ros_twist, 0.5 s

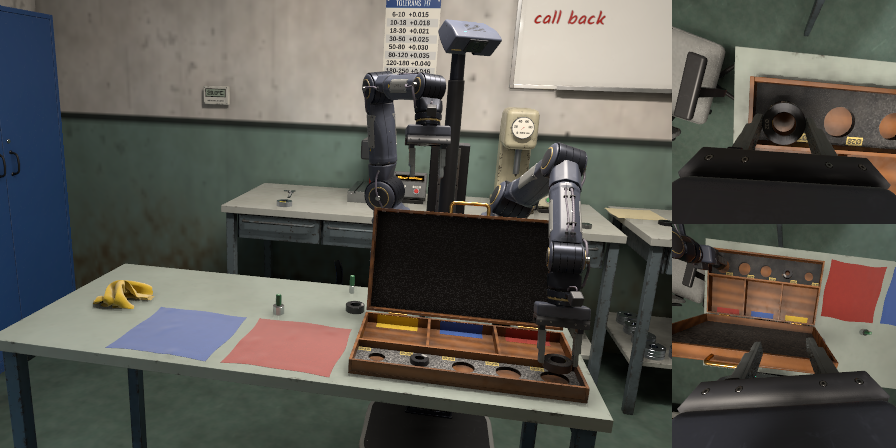R 410 -62 423, 26 5 -96, 20 -98 1, 62. L 660 260 64, 25 0 -97, 0 -100 0, 60. Base. Camera 1861 -28 636, -95 -18 -24, -19 98 3

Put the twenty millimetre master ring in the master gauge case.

right_twist: {linear: {x: 0.000, y: 0.000, z: 0.000}, angular: {x: 0.00, y: 0.00, z: 0.00}}
right_gripper: {position: 0.062}
left_twist: {linear: {x: 0.000, y: 0.000, z: -0.037}, angular: {x: 0.00, y: 0.00, z: 0.00}}
left_gripper: {position: 0.050}
cmd_vel: {linear: {x: 0.000, y: 0.000}, angular: {z: 0.000}}
